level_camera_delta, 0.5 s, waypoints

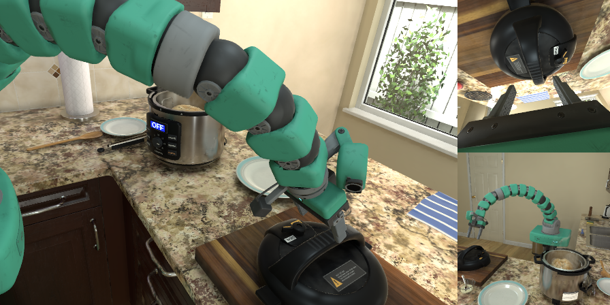R 202 365 464, 45 84 30, -56 1 83, 75. Camera 576, 4 46 89, 100 -9 0

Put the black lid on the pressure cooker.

R538575534
